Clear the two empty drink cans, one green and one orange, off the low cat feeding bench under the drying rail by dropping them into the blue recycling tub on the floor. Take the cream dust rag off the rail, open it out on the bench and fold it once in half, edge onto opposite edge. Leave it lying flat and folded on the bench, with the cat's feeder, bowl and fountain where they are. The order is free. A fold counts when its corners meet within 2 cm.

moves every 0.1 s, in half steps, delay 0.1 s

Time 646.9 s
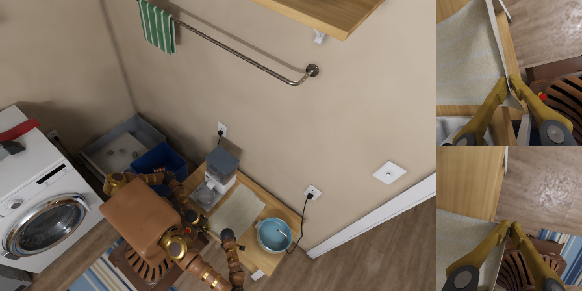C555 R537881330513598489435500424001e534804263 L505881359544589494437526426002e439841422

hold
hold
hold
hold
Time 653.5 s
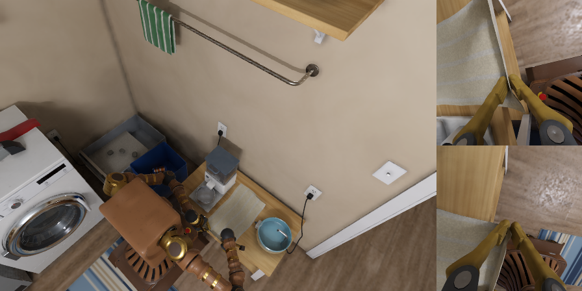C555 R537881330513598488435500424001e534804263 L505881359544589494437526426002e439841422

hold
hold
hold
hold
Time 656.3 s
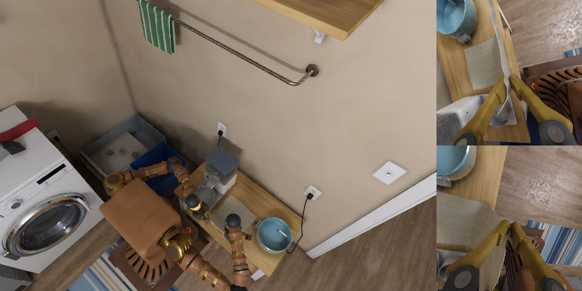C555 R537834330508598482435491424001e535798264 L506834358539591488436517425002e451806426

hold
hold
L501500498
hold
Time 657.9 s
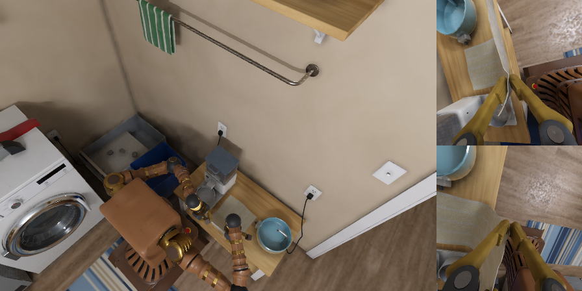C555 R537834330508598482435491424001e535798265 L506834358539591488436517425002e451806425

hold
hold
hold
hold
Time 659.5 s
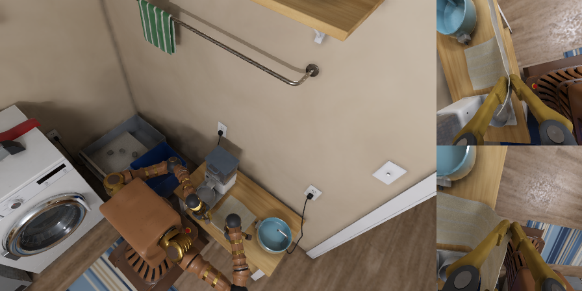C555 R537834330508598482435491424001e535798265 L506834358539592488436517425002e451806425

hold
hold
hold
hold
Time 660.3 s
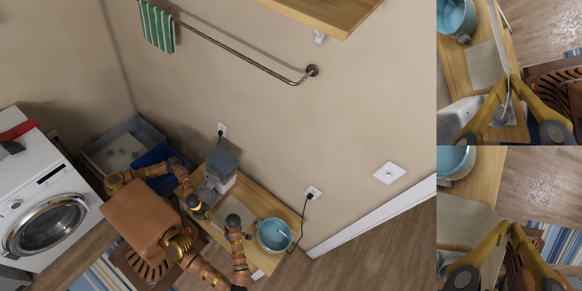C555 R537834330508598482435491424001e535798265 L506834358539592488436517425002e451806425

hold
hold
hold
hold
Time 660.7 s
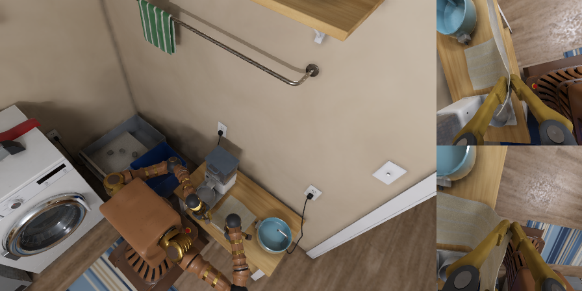C555 R537834330508598482435491424001e535798265 L506834358539592488436517425002e451806425

hold
hold
hold
hold
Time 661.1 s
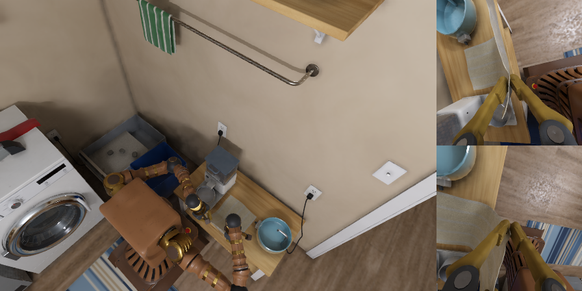C555 R537834330508598482435491424001e535798265 L506834358539592488436517425002e451806425

hold
hold
hold
hold
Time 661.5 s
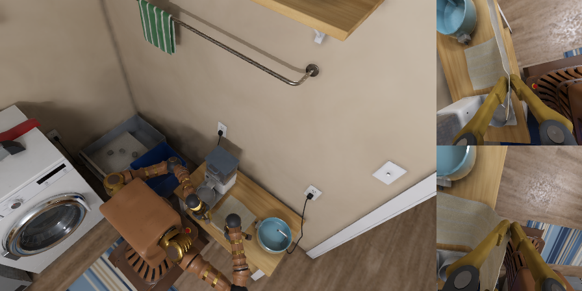C555 R537834330508598482435491424001e535798265 L506834358539591488436517425002e451806425

hold
hold
hold
hold
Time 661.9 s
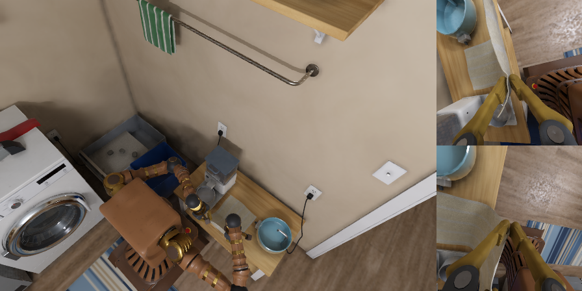C555 R537834330508598482435491424001e535798265 L506834358539591488436517425002e451806425

hold
hold
hold
hold
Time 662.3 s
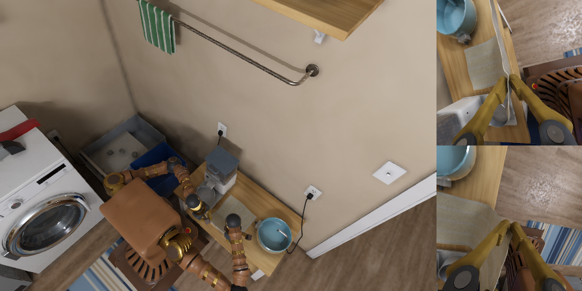C555 R537834330508598482435491424001e535798265 L506834358539591488436517425002e451806425

hold
hold
hold
hold
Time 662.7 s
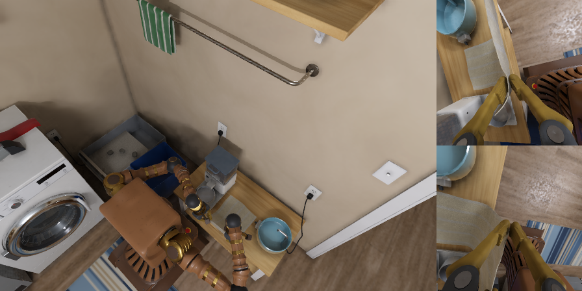C555 R537834330508598482435491424001e535798265 L506834358539592488436517425002e451806425

hold
hold
hold
hold
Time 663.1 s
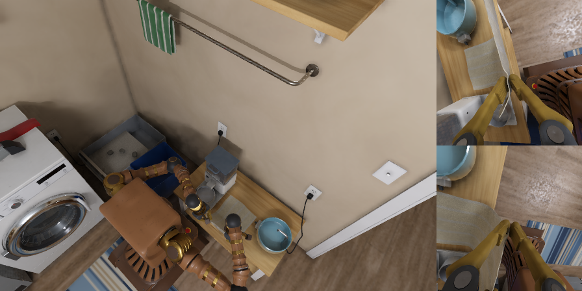C555 R537834330508598482435491424001e535798265 L506834358539591488436517425002e451806425

hold
hold
hold
hold
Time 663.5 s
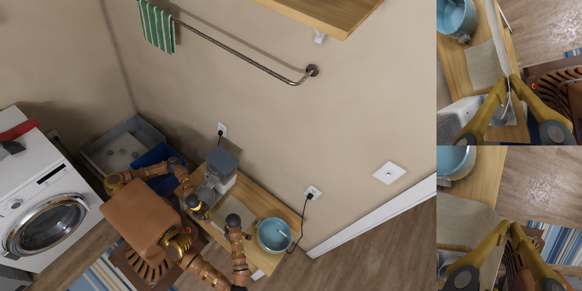C555 R537834330508598482435491424001e535798265 L506834358539591488436517425002e451806425

hold
hold
hold
hold
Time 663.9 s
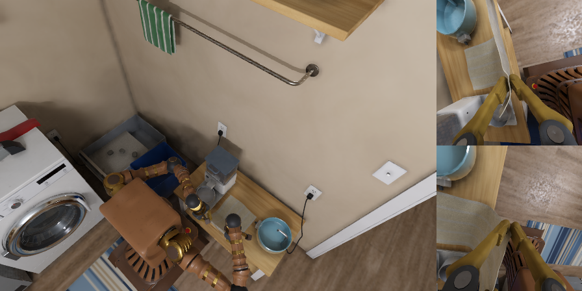C555 R537834330508598482435491424001e535798265 L506834358539592488436517425002e451806425

hold
hold
hold
hold
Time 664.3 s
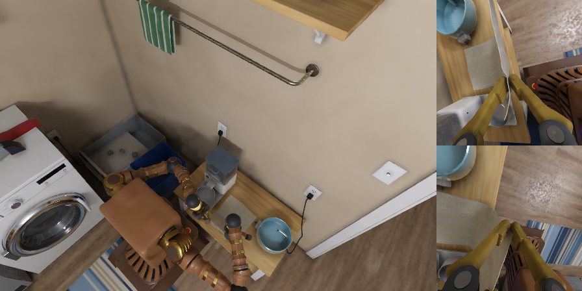C555 R537834330508598482435491424001e535798265 L506834358539591488436517425002e451806425

hold
hold
hold
hold
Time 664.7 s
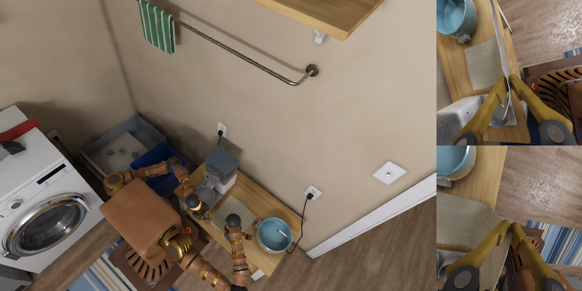C555 R537834330508598482435491424001e535798265 L506834358539592488436517425002e451806425

hold
hold
hold
hold
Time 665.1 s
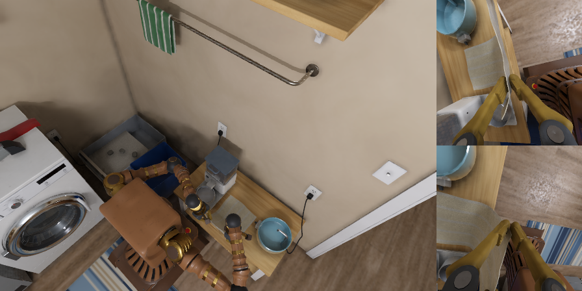C555 R537834330508598482435491424001e535798265 L506834358539592488436517425002e451806425

hold
hold
hold
hold
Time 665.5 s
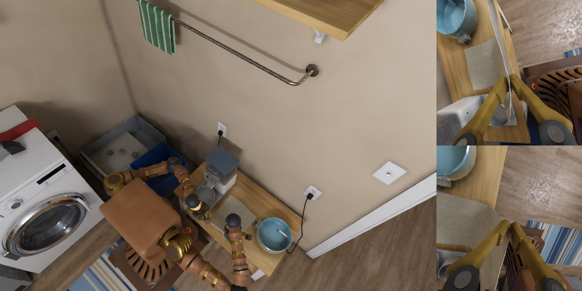C555 R537834330508598482435491424001e535798265 L506834358539592488436517425002e451806425

hold
hold
hold
hold
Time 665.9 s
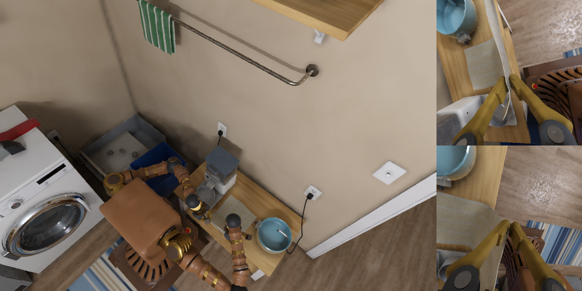C555 R537834330508598482435491424001e535798265 L506834358539592488436517425002e451806425

hold
hold
hold
hold
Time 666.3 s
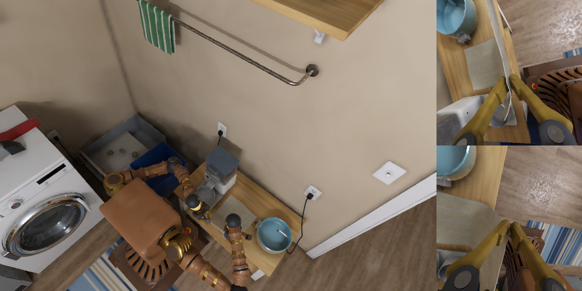C555 R537834330508598482435491424001e535798265 L506834358539592488436517425002e451806425

hold
hold
hold
hold
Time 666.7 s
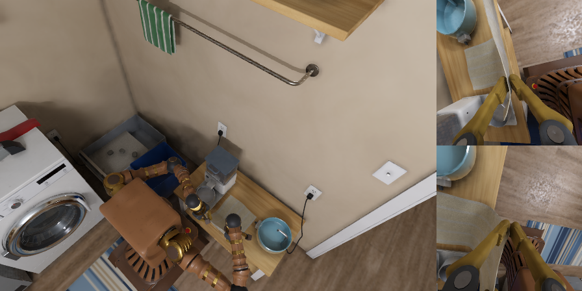C555 R537834330508598482435491424001e535798265 L506834358539591488436517425002e451806425

hold
hold
hold
hold
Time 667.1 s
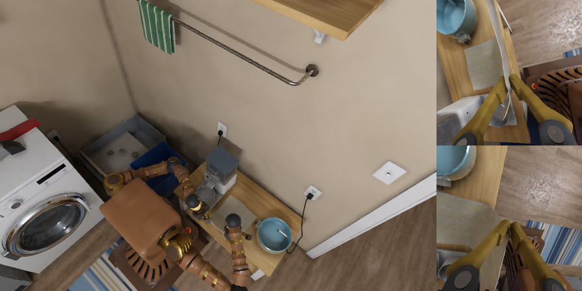C555 R537834330508598482435491424001e535798265 L506834358539592488436517425002e451806425

hold
hold
hold
hold
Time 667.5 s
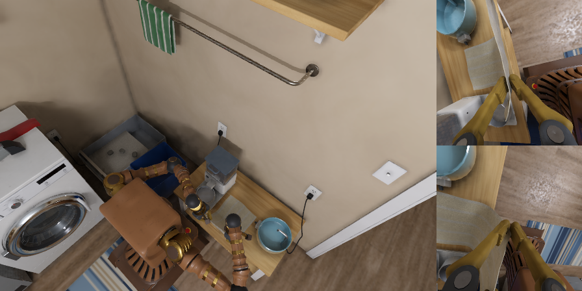C555 R537834330508598482435491424001e535798265 L506834358539592488436517425002e451806425

hold
hold
hold
hold
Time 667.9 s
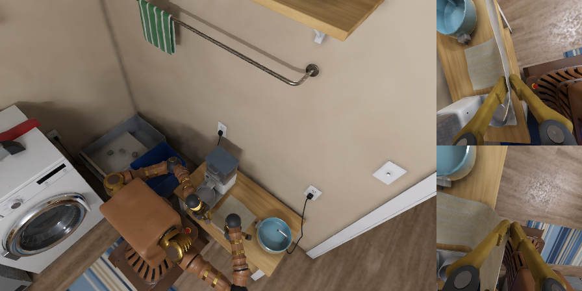C555 R537834330508598482435491424001e535798265 L506834358539592488436517425002e451806425

hold
hold
hold
hold
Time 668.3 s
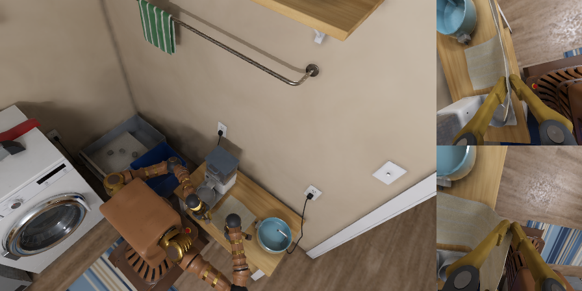C555 R537834330508598482435491424001e535798265 L506834358539592488436517425002e451806425

hold
hold
hold
hold
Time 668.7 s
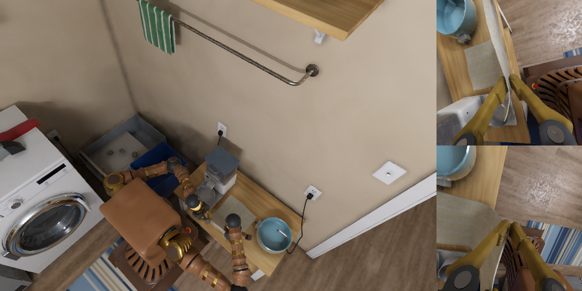C555 R537834330508598482435491424001e535798265 L506834358539592488436517425002e451806425

hold
hold
hold
hold
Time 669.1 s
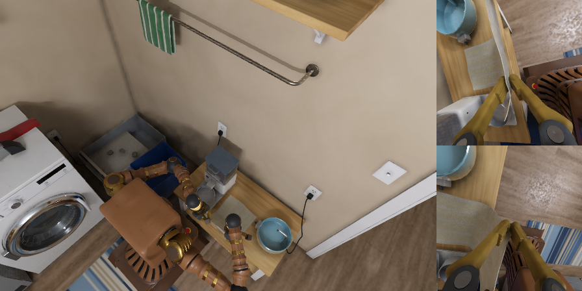C555 R537834330508598482435491424001e535798265 L506834358539592488436517425002e451806425

hold
hold
hold
hold
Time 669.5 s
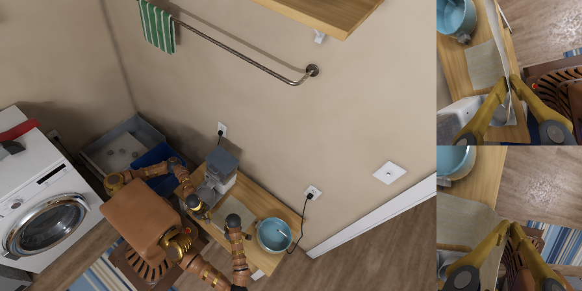C555 R537834330508598482435491424001e535798265 L506834358539592488436517425002e451806425

hold
hold
hold
hold
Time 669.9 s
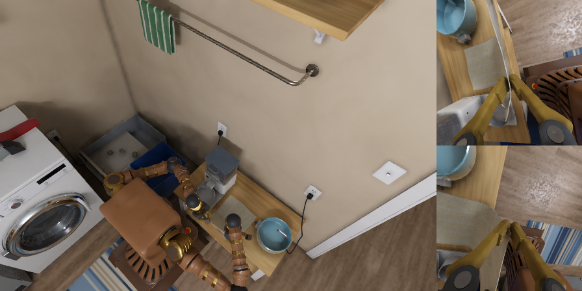C555 R537834330508598482435491424001e535798265 L506834358539592488436517425002e451806425

hold
hold
hold
hold
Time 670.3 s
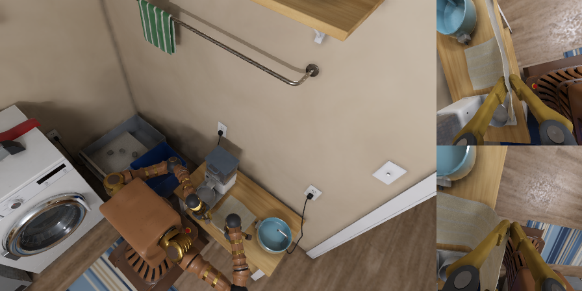C555 R537834330508598482435491424001e535798265 L506834358539592488436517425002e451806425

hold
hold
hold
hold
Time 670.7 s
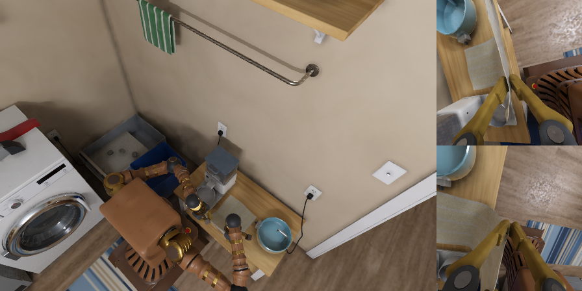C555 R537834330508598482435491424001e535798265 L506834358539592488436517425002e451806425

hold
hold
hold
hold
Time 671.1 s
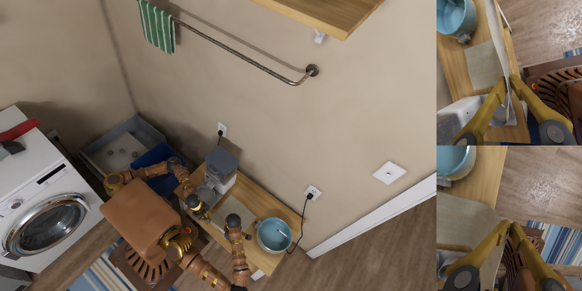C555 R537834330508598482435491424001e535798265 L506834358539592488436517425002e451806425

hold
hold
hold
hold
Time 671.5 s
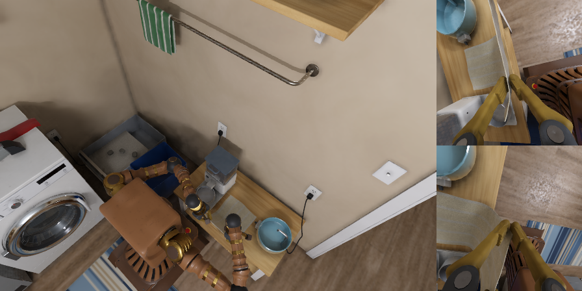C555 R537834330508598482435491424001e535798265 L506834358539592488436517425002e451806425

hold
hold
hold
hold
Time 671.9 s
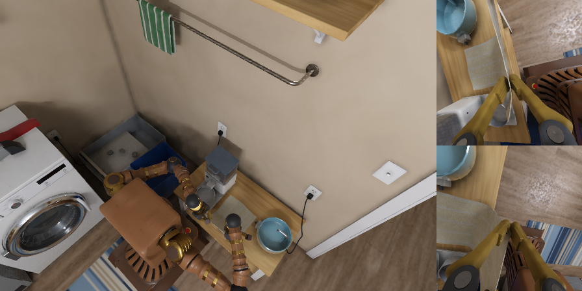C555 R537834330508598482435491424001e535798265 L506834358539592488436517425002e451806425

hold
hold
hold
hold
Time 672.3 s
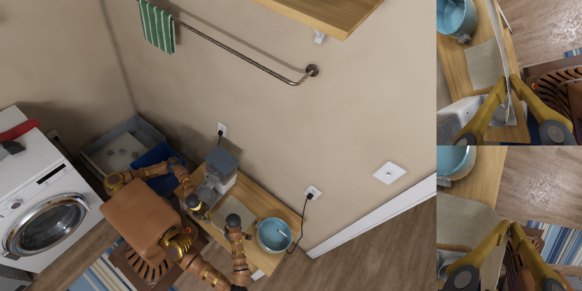C555 R537834330508598482435491424001e535798265 L506834358539592488436517425002e451806425

hold
hold
hold
hold
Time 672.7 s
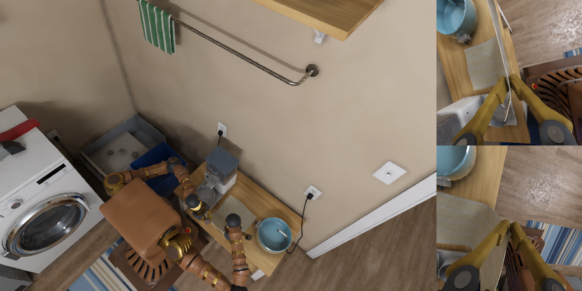C555 R537834330508598482435491424001e535798265 L506834358539592488436517425002e451806425

hold
hold
hold
hold
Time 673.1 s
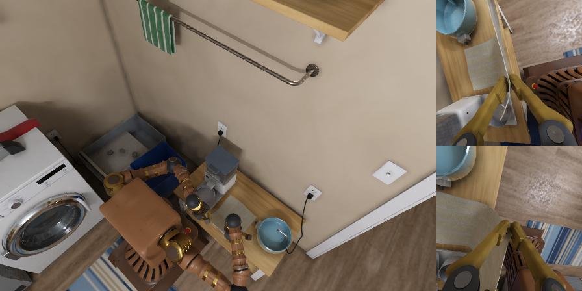C555 R537834330508598482435491424001e535798265 L506834358539592488436517425002e451806425

hold
hold
hold
hold
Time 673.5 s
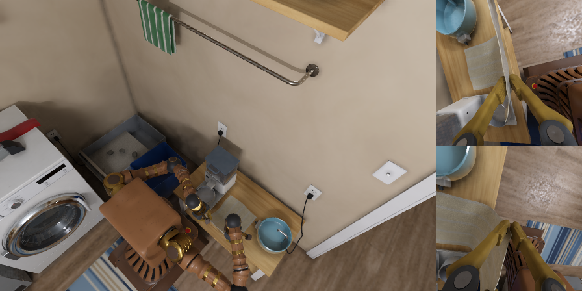C555 R537834330508598482435491424001e535798265 L506834358539592488436517425002e451806425

hold
hold
hold
hold
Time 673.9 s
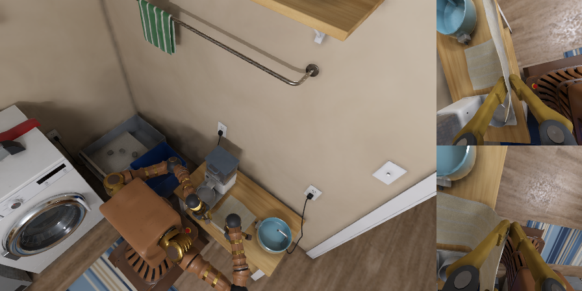C555 R537834330508598482435491424001e535798265 L506834358539592488436517425002e451806425

hold
hold
hold
hold
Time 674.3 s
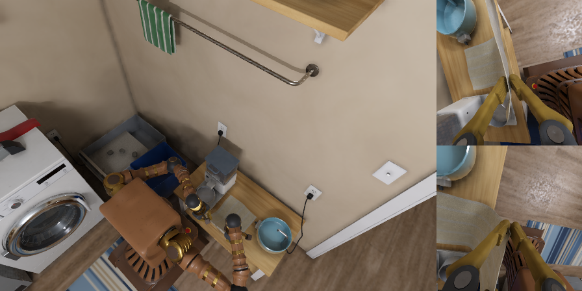C555 R537834330508598482435491424001e535798265 L506834358539592488436517425002e451806425

hold
hold
hold
hold
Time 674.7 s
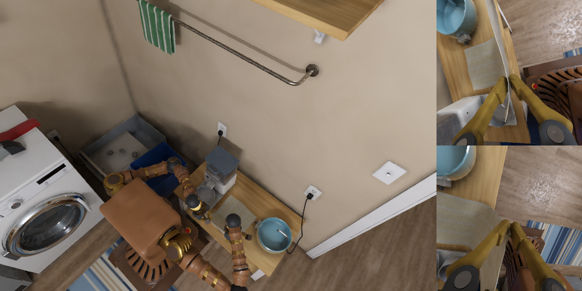C555 R537834330508598482435491424001e535798265 L506834358539592488436517425002e451806425

hold
hold
hold
hold
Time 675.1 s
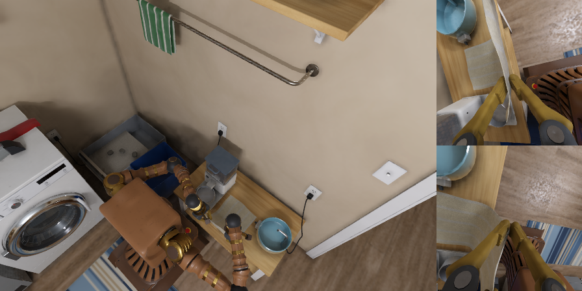C555 R537834330508598482435491424001e535798265 L506834358539591488436517425002e451806425

hold
hold
hold
hold
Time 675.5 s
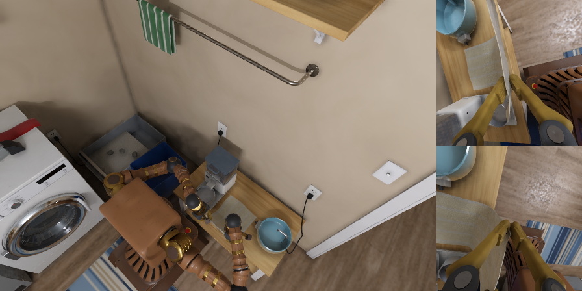C555 R537834330508598482435491424001e535798265 L506834358539592488436517425002e451806425

hold
hold
hold
hold
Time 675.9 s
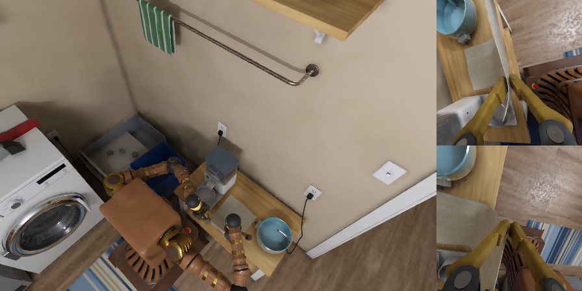C555 R537834330508598482435491424001e535798265 L506834358539592488436517425002e451806425

hold
hold
hold
hold
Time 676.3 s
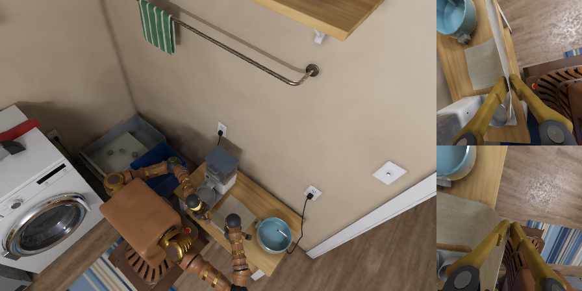C555 R537834330508598482435491424001e535798265 L506834358539592488436517425002e451806425

hold
hold
hold
hold
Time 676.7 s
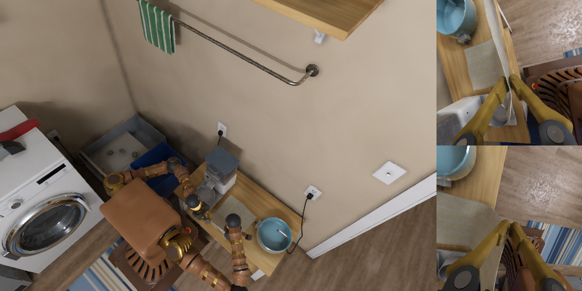C555 R537834330508598482435491424001e535798265 L506834358539592488436517425002e451806425

hold
hold
hold
hold
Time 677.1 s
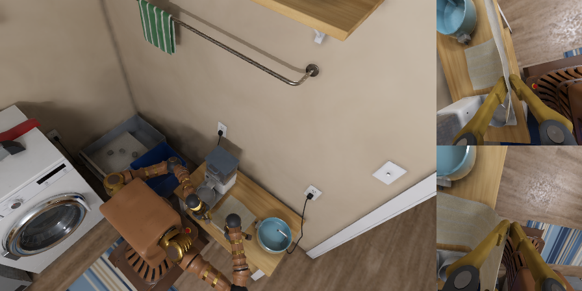C555 R537834330508598482435491424001e535798265 L506834358539592488436517425002e451806425

hold
hold
hold
hold
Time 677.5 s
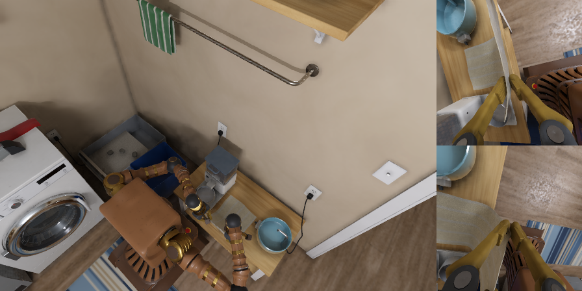C555 R537834330508598482435491424001e535798265 L506834358539592488436517425002e451806425

hold
hold
hold
hold
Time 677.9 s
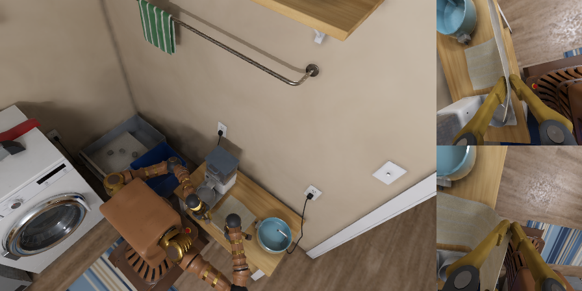C555 R537834330508598482435491424001e535798265 L506834358539592488436517425002e451806425

hold
hold
hold
hold
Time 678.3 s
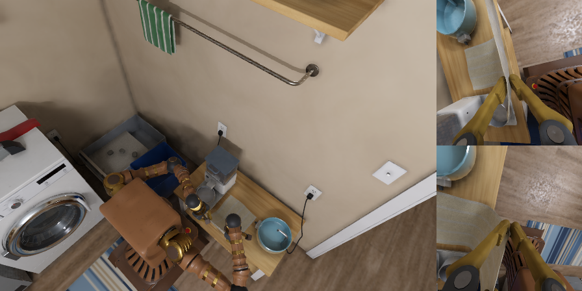C555 R537834330508598482435491424001e535798265 L506834358539592488436517425002e451806425

hold
hold
hold
hold
